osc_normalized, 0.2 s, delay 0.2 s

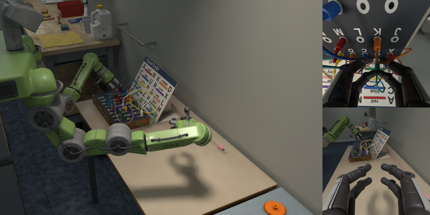R 635 -182 205, 17 92 -36, 98 -18 0, 21, tips 19 -18 147, 18 19 147, -18 18 147, -18 -19 147. L 594 469 104, 61 -3 -79, 4 100 0, 13, tips 18 15 147, 18 -15 146, -18 -5 146, -18 12 147. Base. Camera -60 -1360 1051, 40 78 -49, 89 -45 1

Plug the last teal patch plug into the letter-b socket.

[0.000, 0.000, 0.000, 0.000, 0.000, 0.000, 0.67, 0.000, 0.000, 0.000, 0.000, 0.000, 0.000, 0.000, 0.000, 0.000, 0.000, 0.000, 0.000, 0.003, -0.003, -0.003, 0.000, 0.000, 0.000, 0.79, 0.000, 0.000, 0.000, 0.000, 0.000, 0.000, 0.000, 0.000, 0.000, 0.000, 0.000, 0.000, 0.000, 0.000, 0.000]
